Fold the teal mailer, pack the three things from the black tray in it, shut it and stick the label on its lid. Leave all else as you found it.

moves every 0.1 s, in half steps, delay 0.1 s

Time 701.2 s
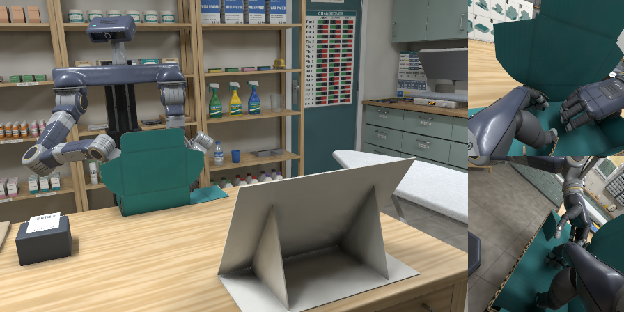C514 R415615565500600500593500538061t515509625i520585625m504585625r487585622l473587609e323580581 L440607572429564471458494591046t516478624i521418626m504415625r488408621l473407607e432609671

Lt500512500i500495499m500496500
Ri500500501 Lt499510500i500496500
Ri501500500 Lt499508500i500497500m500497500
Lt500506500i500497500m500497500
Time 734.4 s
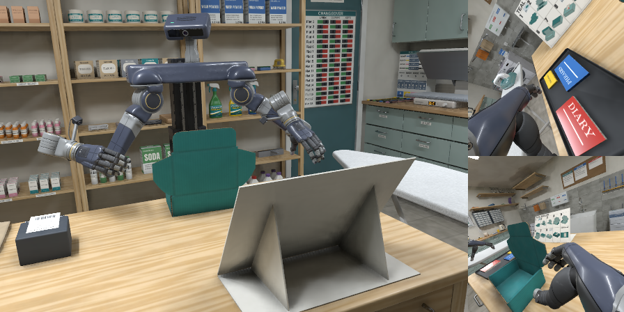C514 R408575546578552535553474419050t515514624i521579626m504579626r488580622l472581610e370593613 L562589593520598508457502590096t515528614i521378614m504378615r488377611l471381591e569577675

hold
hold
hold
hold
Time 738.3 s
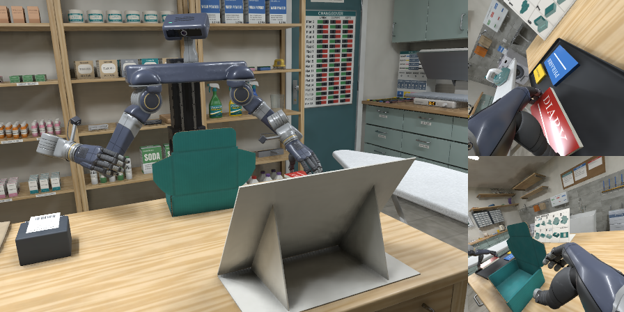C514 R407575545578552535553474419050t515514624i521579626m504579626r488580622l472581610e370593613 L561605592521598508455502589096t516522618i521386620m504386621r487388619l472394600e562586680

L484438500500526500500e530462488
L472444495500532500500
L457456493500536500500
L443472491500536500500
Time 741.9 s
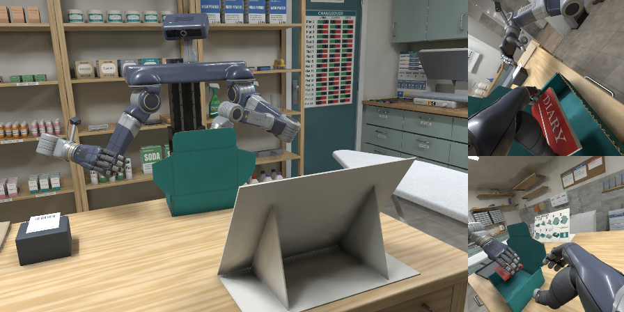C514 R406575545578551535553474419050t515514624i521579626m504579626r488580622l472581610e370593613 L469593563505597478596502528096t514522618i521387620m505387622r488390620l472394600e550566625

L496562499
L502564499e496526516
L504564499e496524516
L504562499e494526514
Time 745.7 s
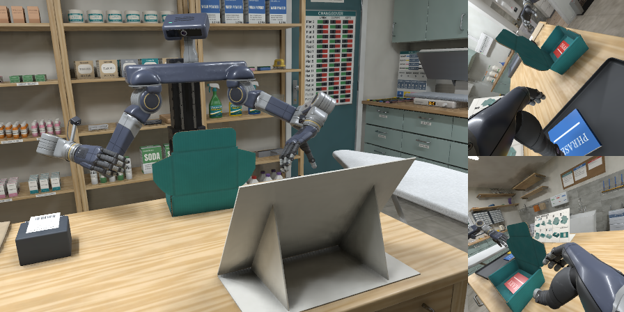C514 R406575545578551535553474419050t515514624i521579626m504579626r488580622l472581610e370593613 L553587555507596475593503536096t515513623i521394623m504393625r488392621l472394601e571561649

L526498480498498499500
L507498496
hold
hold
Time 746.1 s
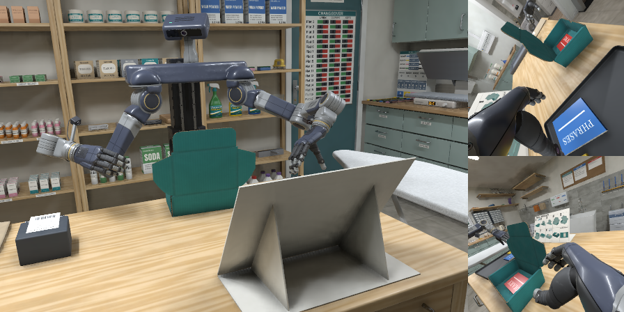C514 R406575545578552535553474419050t515514624i521579626m504579626r488580622l472581610e370593613 L558587551508596474593503537096t515513623i521394623m504393625r488392621l472394601e570558644

L500534500t500499501i500501501m500502500r500502501l500502501
L499566498t500495501i499500500
L500578500t500499501i500501501m500501500
L499576502
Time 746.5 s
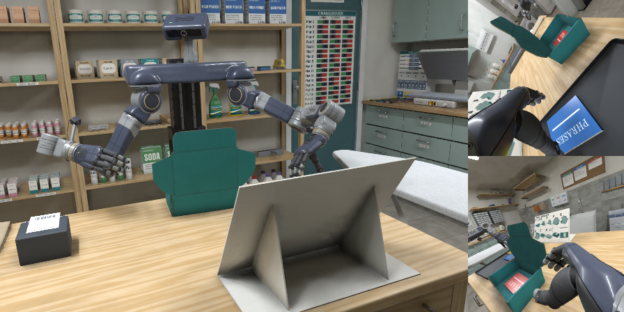C514 R406575545578552535553474419050t515514624i521579626m504579626r488580622l472581610e370593613 L558596551508596474593503538096t515511623i521394624m504394625r488394622l472396602e569562645

L499570504e490526507
L501560504
L503548503
L501534502
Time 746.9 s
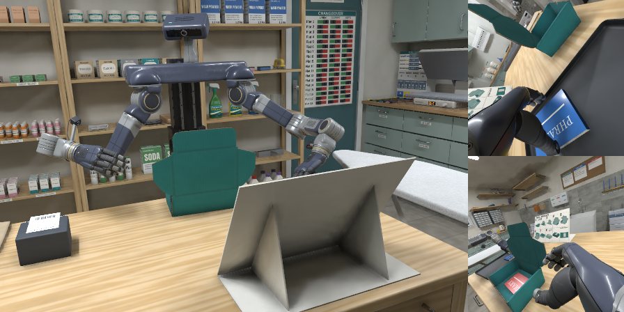C514 R406575545578552535553474419050t515514624i521579626m504579626r488580622l472581610e370593613 L558611551508596474593503538096t515512623i521395624m504394625r488394622l472396602e566568646

L501516502
hold
hold
Lt500493502i500503501m500505500r500503500
L499498502t500492501r500504500l500501501
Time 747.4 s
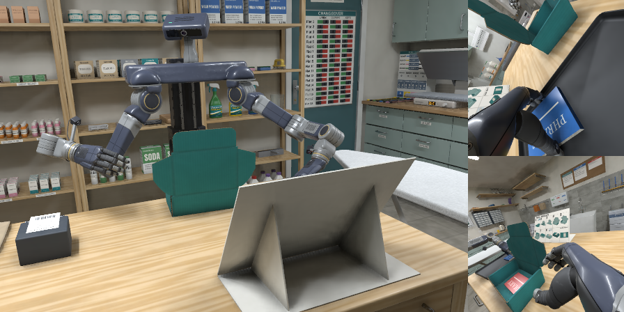C514 R406575545578551535553474419050t515514624i521579626m504579626r488580622l472581610e370593613 L558614551508596473593503538096t515512623i521395624m504394625r488394622l472396602e565570646

L498498501t500493501m500506500r500504500
Lt500500501i500502501m500501501r500505500
Lt501492504i500506502m500503501r500506500l501506503
Lt500483505i499511503m500505501
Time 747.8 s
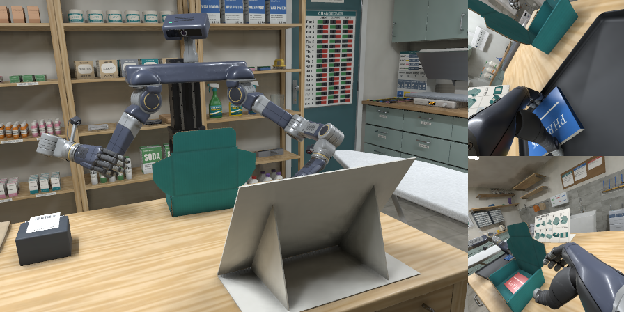C514 R406575545578551535553474419050t515514624i521579626m504579626r488580622l472581610e370593613 L558614551508596474593502538096t515509623i521396625m504398625r488400622l472397603e565570646

Lt500476504i499513503m500507500
L501500502500498500500
hold
Li500513503
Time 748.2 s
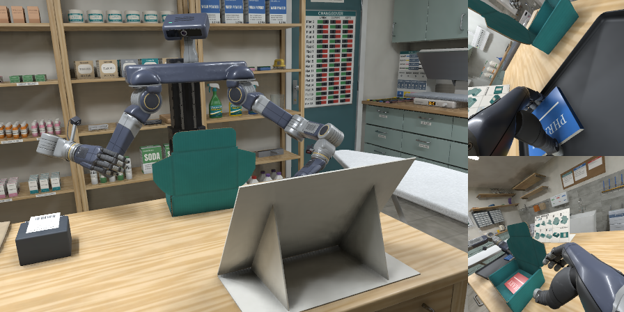C514 R406575545578551535553474419050t515514624i521579626m504579626r488580622l472581610e370593613 L558614551508596474592503538092t514505625i521398625m504398625r488403622l473402606e565570646

Lt501480503m500507501
L499496502
L499480502
L499460504
L499434504498502501500
L499414504498498501500e518464497
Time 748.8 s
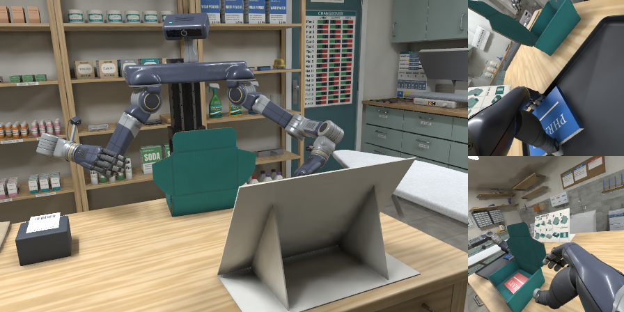C514 R407575545578551535553474419050t515514624i521579626m504579626r488580622l472581610e370593613 L558610551508596474592502538092t515505625i521397625m504398626r488404622l473402606e566569646

L492408508500484500500e522466511
L482414517500472500500e521480525
L465436537500466500500e520500542
L451462555500462500500
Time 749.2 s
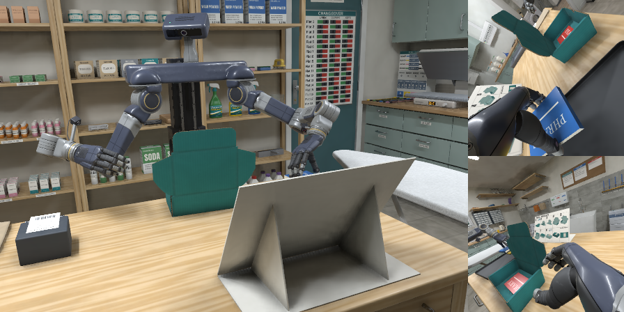C514 R406575545578551535553474419050t515514624i521579626m504579626r488580622l472581610e370593613 L556592553511596474588503548092t515505625i521397625m504398626r488404622l473402606e571563649

L445484563500462500500
L443498565501462502500
L443504565499462502500
L441504566500464500500
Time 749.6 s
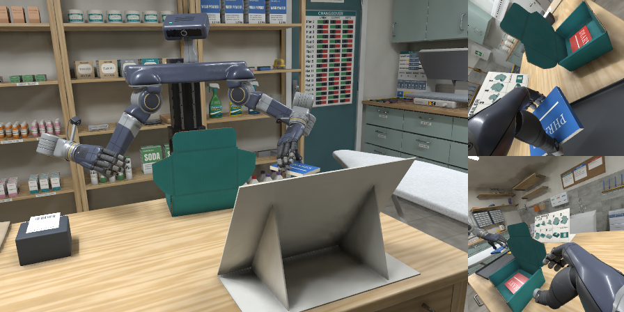C514 R406575546578551535553474419050t515514624i521579626m504579626r488580622l472581610e370593613 L545587565518596479570502571092t515505625i521397625m504398626r488404622l473402606e573568661

L439502565500464500500e494516524
L434500560501462502500t499481502i500514503
L424500542501462502500
L418500519500464500500
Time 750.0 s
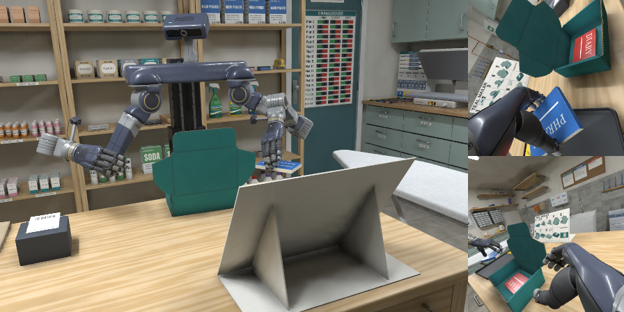C514 R406575545578552535553474419050t515514624i521579626m504579626r488580622l472581610e370593613 L532588579524596484547503588092t515505625i521397625m504398626r488404622l473402606e571573668

L414500495500464500500
L413500478501462502500
L415498470501462502500t501480503m500507500e443480375
L415498470500462500500e429476379
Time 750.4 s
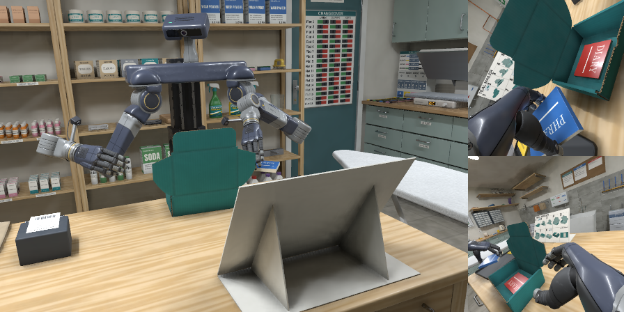C514 R406575545578552535553474419050t515514624i521579626m504579626r488580622l472581610e370593613 L513588579527596491521503598091t514505625i522398626m504399626r488404622l473402606e564574648

L415496470500462500500e415478389
L415498470500462500500e405480404
L417500471500464500500e401482419
L420500472498466501500e401484436
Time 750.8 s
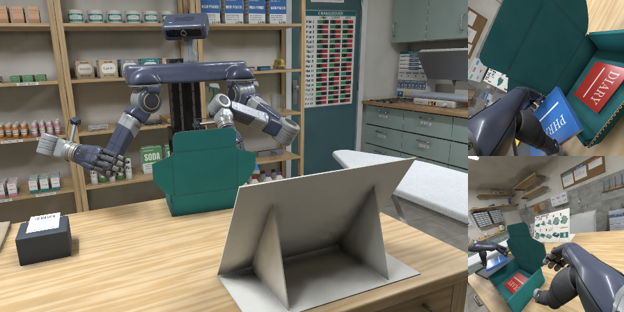C514 R406575545578551535553474419050t515514624i521579626m504579626r488580622l472581610e370593613 L495588572528596500492502600091t514505625i522399626m504399626r488404622l473402606e546569624

L417500469498476501500e405482448
L414502468500486500500e410478459
L421514470
L434522473498500501500t502480502i498516503m500502500l500501501
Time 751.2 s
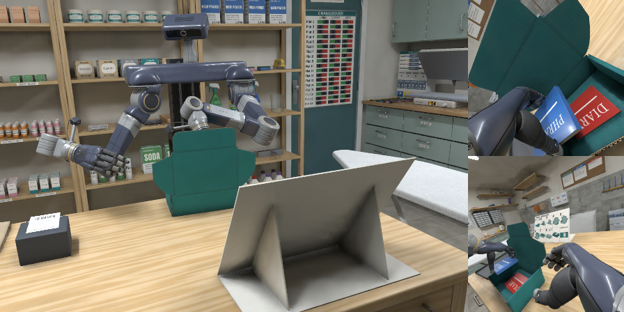C514 R406575545578551535553474419050t515514624i521579626m504579626r488580622l472581610e370593613 L476589564528596506472502596089t514504625i522398625m504403626r488404622l473402606e525565611

L465518485t502481502m500503500r500501500
L491506496
hold
hold
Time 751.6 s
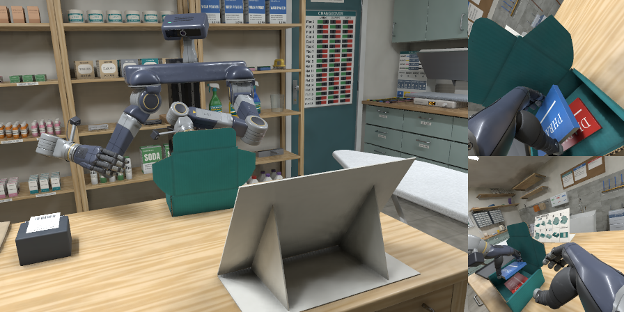C514 R406575545578551535553474419050t515514624i521579626m504579626r488580622l472581610e370593613 L467593560528596505472503596088t515503625i522397625m504403626r488404622l473405607e517564609

hold
hold
L492524502503500487500
L486550502505500472500t500482502
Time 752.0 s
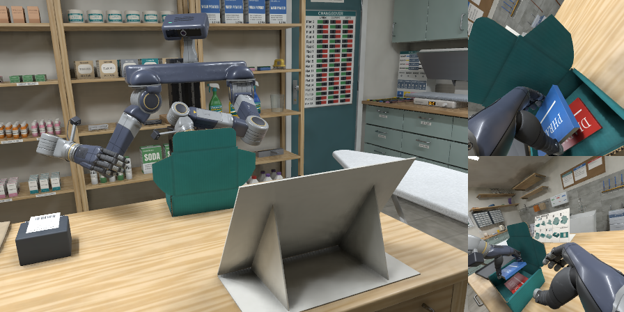C514 R406575545578551535553474419050t515514624i521579626m504579626r488580622l472581610e370593613 L467593560527596505472503596088t515503625i521398625m504404626r488404622l473405607e517564610

L486560502506500469500
L488558503503500474500
L493544504502500485500
L499528504e490504503
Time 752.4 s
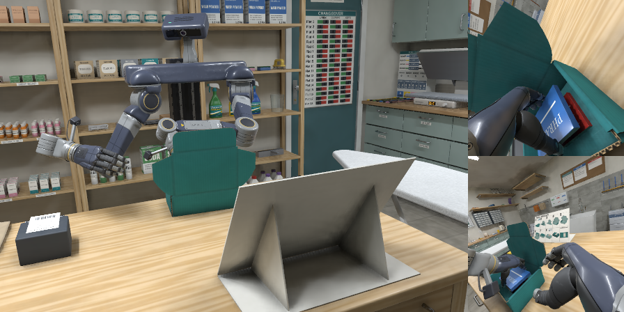C514 R406575545578551535553474419050t515514624i521579626m504579626r488580622l472581610e370593613 L465605560546588509473505596088t515503625i521398625m504404626r488404622l473405607e507566609

L502518506e498502501
L501512504
L501506502t499482502m501503500
hold
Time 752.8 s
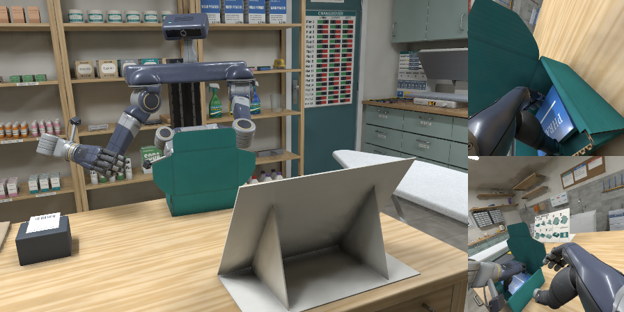C514 R406575545578551535553474419050t515514624i521579626m504579626r488580622l472581610e370593613 L465610561548587509473505596088t515503625i521398625m504404626r488404622l473405607e506567610

hold
hold
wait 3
L503498503
hold
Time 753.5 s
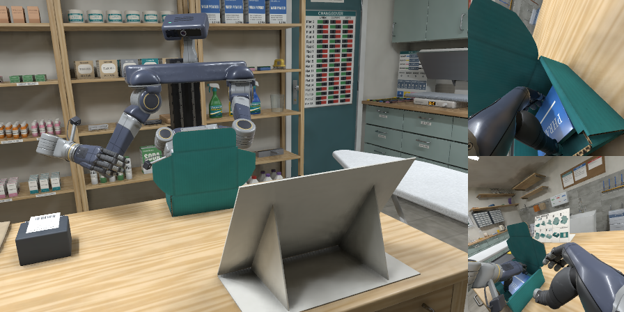C514 R406575545578551535553474419050t515514624i521579626m504579626r488580622l472581610e370593613 L465610560548587509473505596088t514503625i521398625m504404626r488404622l473405607e506567610

hold
hold
L501502502
L502504499
hold
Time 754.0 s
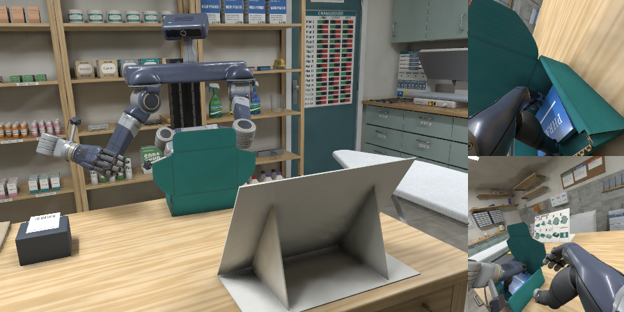C514 R406575545578551535553474419050t515514624i521579626m504579626r488580622l472581610e370593613 L465611560548587509473505596088t514503625i521398625m504403626r488404622l473405607e506567610

L502500501
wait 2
L502500499t500492501i499508502m500501500l500499500
L502498499t500499500i500500501m500500501l500499500
L502492499t500501500i500498500m500498500r500498500
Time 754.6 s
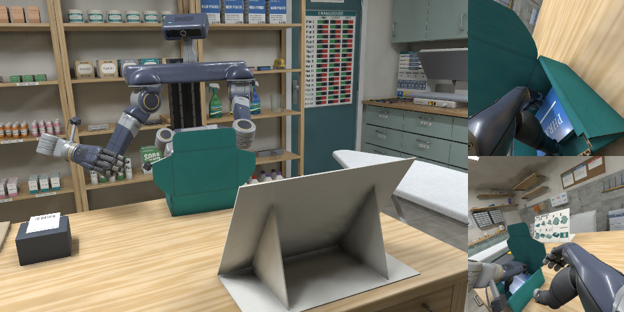C514 R406575545578551535553474419050t515514624i521579626m504579626r488580622l472581610e370593613 L465611560548587509473505596088t514504625i521398625m504404626r488404622l473405607e506567610

L502484501t500502500i500498499m500496500r500497500l500498499
L502468501t500503500i500497499m500495500r500495500l500496498
L505448503t500504499i500496499m500492500r500493500l499492496
L509424504t501505499i500499500r500493500l499493497
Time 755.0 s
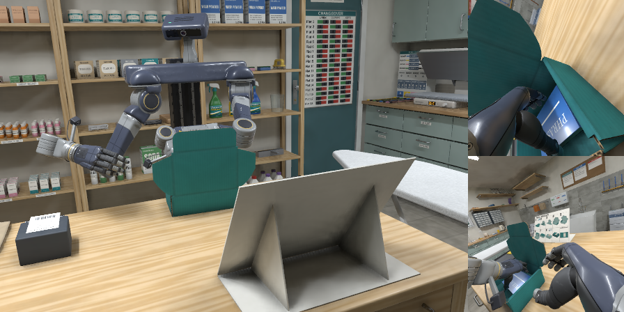C514 R406575545578551535553474419050t515514624i521579626m504579626r488580622l472581610e370593613 L465607559548587509473505596093t514506625i521395624m504400626r488401622l473404607e507566610

L519412507t501505499m500495499r500494499l499494497e516456483
L545420519l499495497e550428478
L573442532500502500500e586408482
L593470536500506500500e610414499
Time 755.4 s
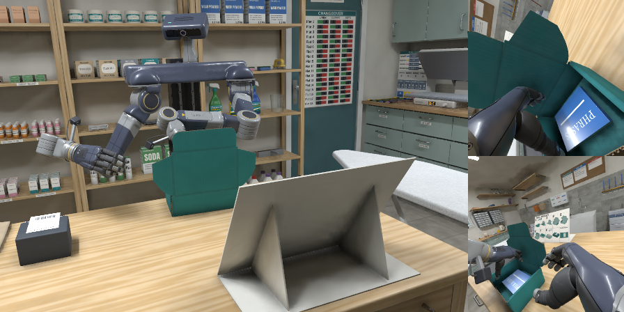C514 R406575545578551535553474419050t515514624i521579626m504579626r488580622l472581610e370593613 L470591561548587509473505596096t515512623i521394624m504393625r488394621l472397603e513556606

L601490536502514499500t500494501i500504501m500504500r500505500l500504502e617428517
L604496538502524499500t500486501i500512501m500512500r500513501l500510505e627432538
L602494538502530499500t500485501i500510501m500512500r500513500l500511505e628448556
L600496539502534499500i500512500m500512500r500513500l499505502e629470576
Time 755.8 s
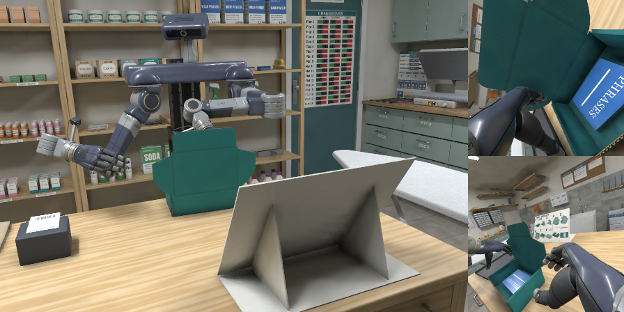C514 R406575545578551535553474419050t515514624i521579626m504579626r488580622l472581610e370593613 L491586568549587503484505599094t515507624i521399625m504398625r488399621l473403606e539539610

L597500537501534502500t500508498i500504500m500505500r500505500l500504502e624486596
L596500538501534502500t499523493i500504500m500505500r500505500e617500615
L594498534500534500500t499516497i500504500m500505500e608504634
L597496519500534500500t500498501
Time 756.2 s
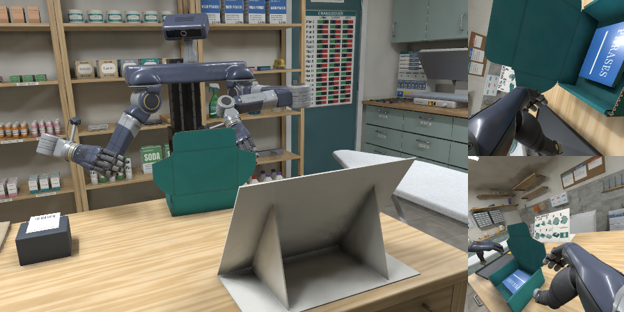C514 R406575545578551535553474419050t515514624i521579626m504579626r488580622l472581610e370593613 L513586576548587491511505599083t515507623i521409626m504408625r488410622l473410609e566535631

L599496499501534502500t500491503
L597500477501534502500t500489502
L595500459501534502500t500489501e521478592
L592502450501534502500t500497501i500501500m500501500e511464561
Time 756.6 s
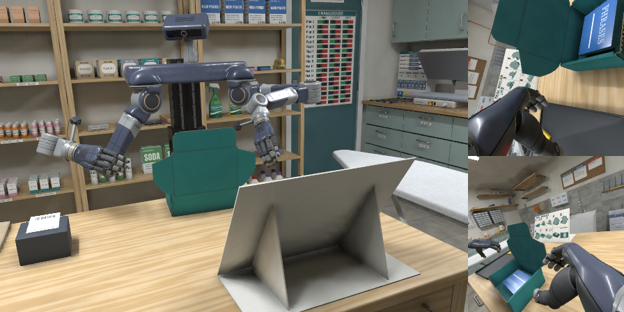C514 R406575546578551535553474419050t515514624i521579626m504579626r488580622l472581610e370593613 L533586576544588479536504593078t515506624i521413626m504413625r488412621l473412610e581534661

L589502448500534500500t500492501i500505500m500503500e503468532
L582502452498532501500t500497500i500499500m500500501
L576500458498530501500t500493499i500499500m500499500
L578498460498530501500t500497500i500501500m500501500
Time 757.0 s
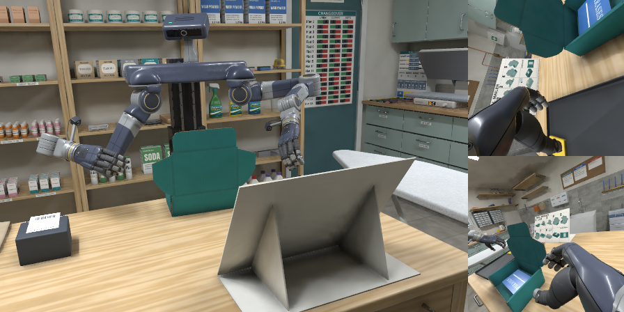C514 R406575545578551535553474419050t515514624i521579626m504579626r488580622l472581610e370593613 L552587565536588470558504581067t515497625i521416626m504415625r488412621l473412610e582528670

L581496457498532501500t500501500i500499500m500499500
L583496456500534500500t500498500i500501500m500501500
L584496452500534500500t500499499i500498500m500499500
L578498453500534500500
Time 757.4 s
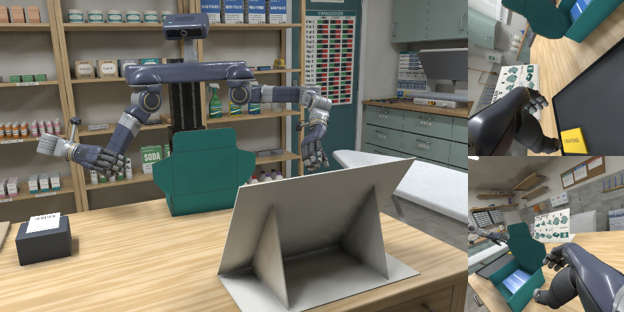C514 R407575546578552535553474419050t515514624i521579626m504579626r488580622l472581610e370593613 L570586555528588462576505565066t515495625i521414626m504414626r488412621l473412610e581540666

L565500463500534500500
L547500476498528501500
L522500490498516499500
L506498500
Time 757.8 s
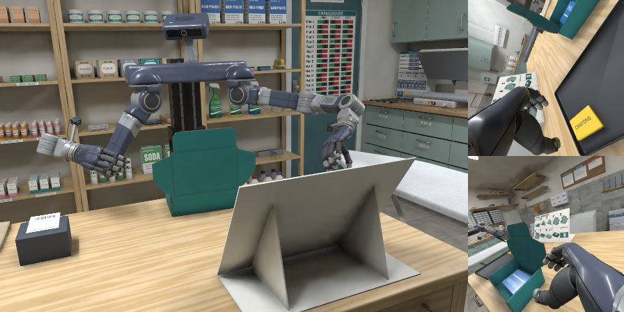C514 R407575545578552535553474419050t515514624i521579626m504579626r488580622l472581610e370593613 L584586546516588456589506545065t515494624i521413626m504413625r488412621l473412609e576545650

hold
hold
L500534500t500499500e496510493
L499568498e491528490
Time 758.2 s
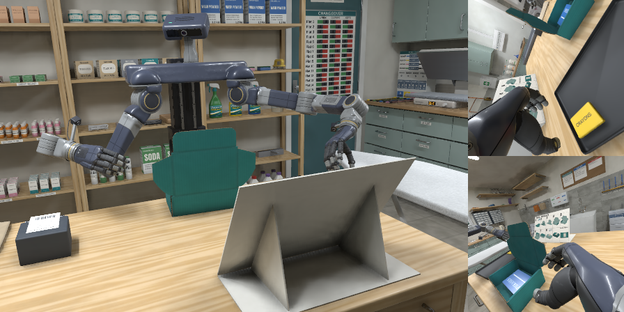C514 R406575546578552535553474419050t515514624i521579626m504579626r488580622l472581610e370593613 L585586546516588455590506543065t515494624i521413626m504413625r488412621l473412609e576545649

L499582498e487540489
L502580501e486538485
L501572504
L499560504
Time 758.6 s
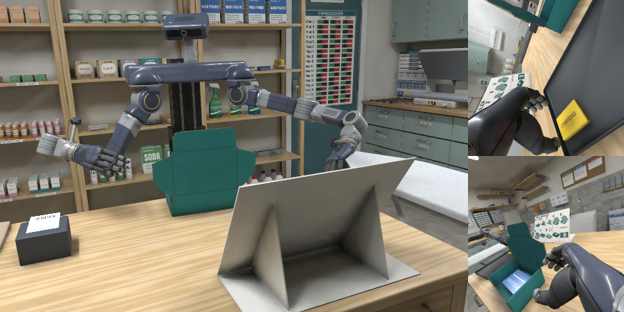C514 R407575545578552535553474419050t515514624i521579626m504579626r488580622l472581610e370593613 L585603545516588455590506543065t515493624i521413626m504413625r488412621l473412609e573552647

L499544502
L501530502
L501514502
hold
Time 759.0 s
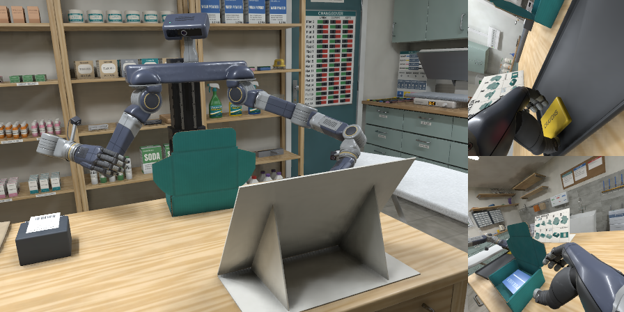C514 R406575545578552535553474419050t515514624i521579626m504579626r488580622l472581610e370593613 L585614545516588455590506543065t515493624i521413626m504413625r488412621l473412609e571557645

hold
Lt500494500i500504500m500505500r500505500l499502500
L501498502l499502500
Li500504500m500505500r500505500l499502499
L501498502t501495500i500505500m500505500r500505500
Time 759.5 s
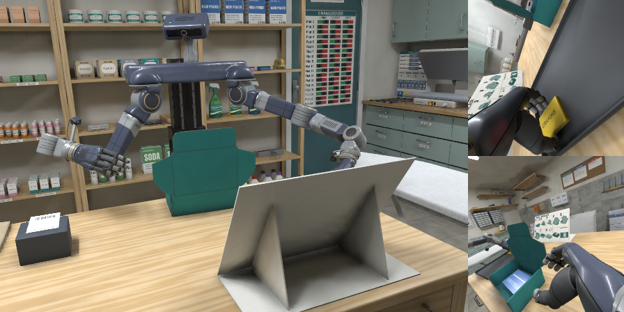C514 R407575545578552535553474419050t515514624i521579626m504579626r488580622l472581610e370593613 L585614545516588455590505543058t514489624i521416626m504417625r488416621l473416611e571557645

Lt501496500i500505500m500505500r500505500
Lt500496500i500505500m500505500r500505500l500503499
Li500502500m500501500r500505500l500508500
Lt501487499i500505499m500502499
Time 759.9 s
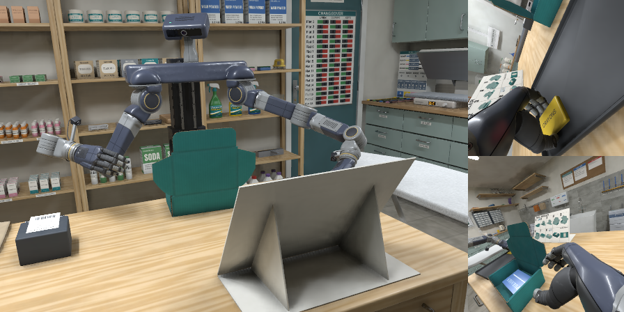C514 R406575545578552535553474419050t515514624i521579626m504579626r488580622l472581610e370593613 L585614545516588455590506543051t515487624i521420626m504421626r488421621l472416609e571557645

Lt501479497i499509499m500504499
Lt502478496i499511498m500505498
Lt501478496i499514498m500507499r499502500l500502500
Lm501507499
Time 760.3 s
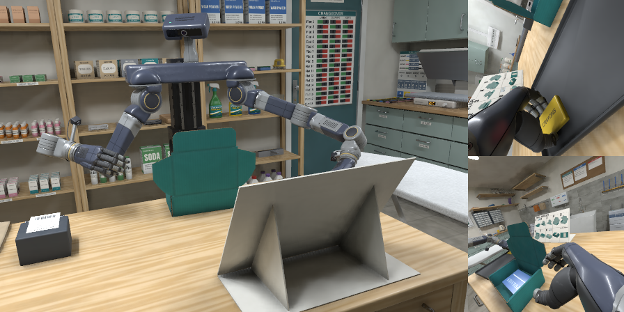C514 R407575545578552535553474419050t515514624i521579626m504579626r488580622l472581610e370593613 L585614545516588455590506543048t515484624i521419625m504421625r488425621l472423609e571557645

Lt501480496i500515498
Lr500501500
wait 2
L501480502502502499500
L500458500
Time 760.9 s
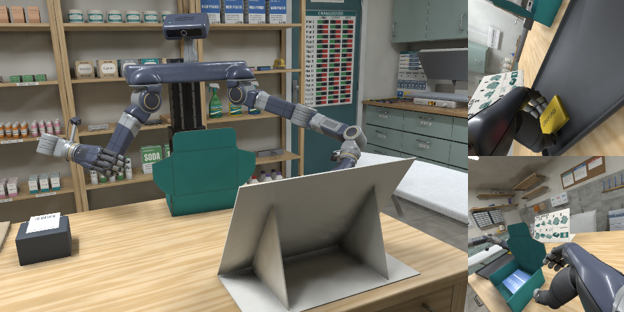C514 R406575545578552535553474419050t515514624i521579626m504579626r488580622l472581610e370593613 L585614545516588455590506543048t515483624i522419625m504422625r487427621l472425609e571557645

L498428499e515460500
L495408504500498500500
L487404512500486500500
L470414521500474500500
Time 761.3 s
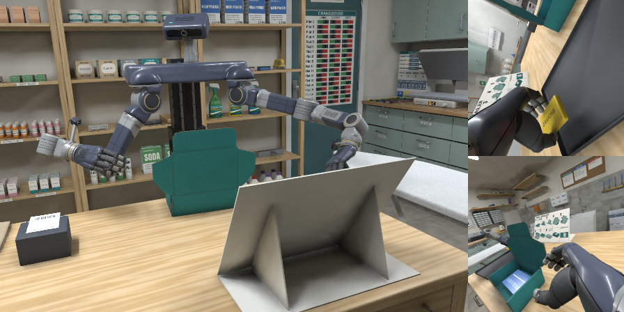C514 R407575545578551535553474419050t515514624i521579626m504579626r488580622l472581610e370593613 L585600545516588456590505543048t515483624i522419625m504422625r487427621l472425609e574550647

L451442534500468500500e531468574
L434470547498466501500e528464577
L422490555499466502500e520456573
L414498557501466502500e514434556
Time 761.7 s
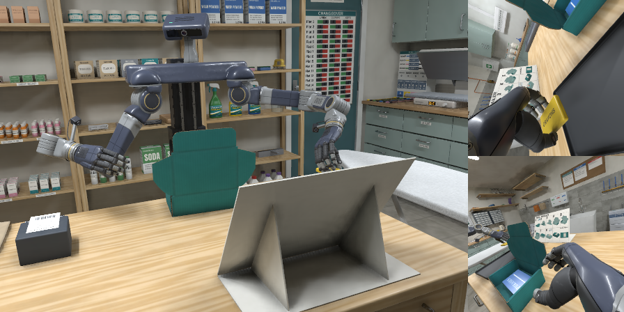C514 R407575546578552535553474419050t515514624i521579626m504579626r488580622l472581610e370593613 L576587551526588461578504562048t515483624i522419625m504422625r487427621l472425609e581542663

L417502554501468502500e505416532
L425506550501470502500e498428515
L428506547501472502500e498458507
L427502549501470502500e497490497
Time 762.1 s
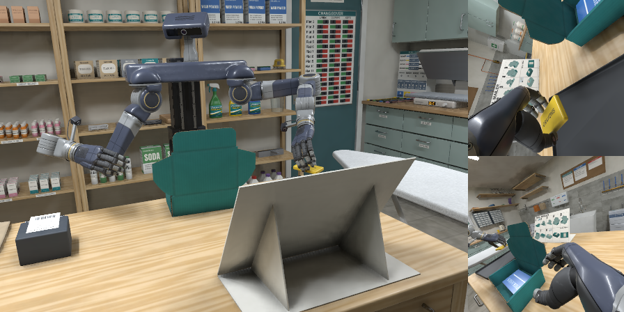C514 R406575546578551535553474419050t515514624i521579626m504579626r488580622l472581610e370592613 L559588563535588468561505579048t515483624i522419625m504422625r487427621l472425609e582526671

L427498551501468502500
L427496551498466501500
L425494550498464501500
L414498542500464500500
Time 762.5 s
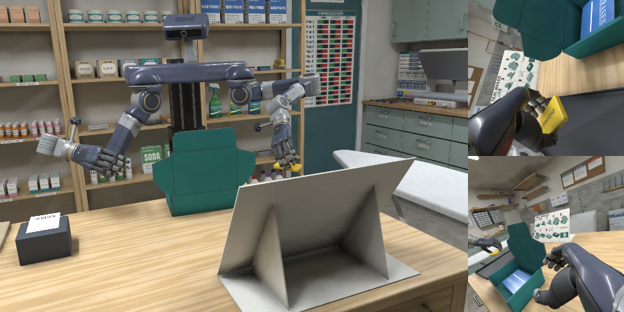C514 R406575545578552535553474419050t515514624i521579626m504579626r488580622l472581610e370593613 L543588574541588477541505591048t515483624i522419625m504422625r487427621l472425609e582528670

L405502532502462499500
L401502511500462500500t503480496e443518348
L401500488500462500500e416514339
L403500471502462499500e393516347
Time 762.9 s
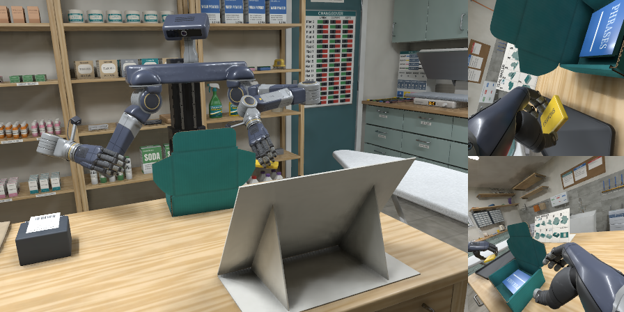C514 R407575545578552535553474419050t515514624i521579626m504579626r488580622l472581610e370593613 L523588581545588488514506599048t515483624i522419625m504422625r487427621l472425609e575534646

L404498462502464499500e383518370
L406496462501464498500e375504392
L407496465501466498500e372476411
L407496464500474500500e376450435
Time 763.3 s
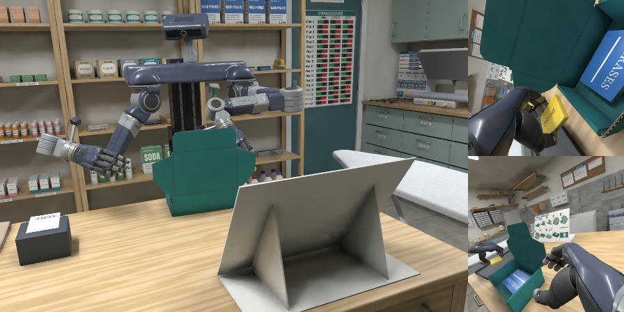C514 R406575545578551535553474419050t515514624i521579626m504579626r488580622l472581610e370593613 L503588573547588502486505599048t516483624i522419625m504422625r487427621l472425609e551537617

L406498462498486501500e383462453
L407502464498494501500e395496467
L410506467e404512477
L441508481e439512488
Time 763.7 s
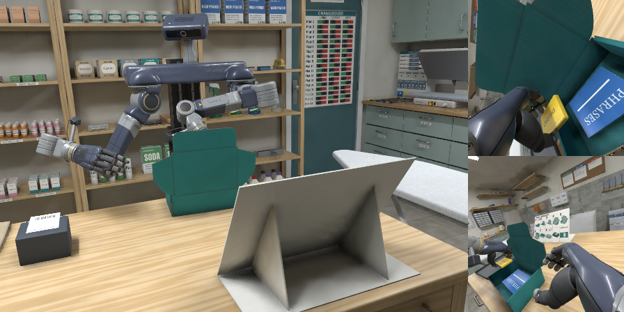C514 R406575545578551535553474419050t515514624i521579626m504579626r488580622l472581610e370593613 L482588565547588509472505596048t516483624i522419625m504422625r487427621l472425609e525531605

L478504496e476508496
Lt500480496e500502500
L505498503
L502500501
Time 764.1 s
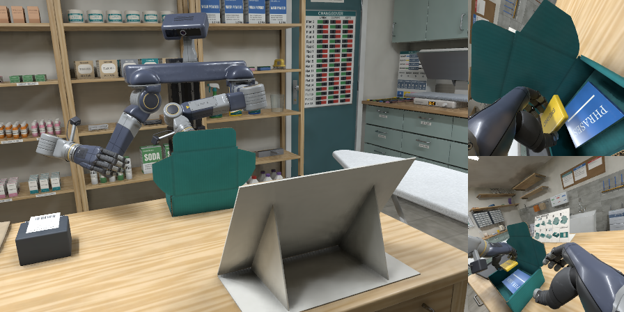C514 R406575545578551535553474419050t515514624i521579626m504579626r488580622l472581610e370593613 L474589562547588509472505596048t516483624i522419625m504422625r487427621l472425609e517532604

L490528494
L476562488498500501500
L479576491e468540498
L491572498e482534501
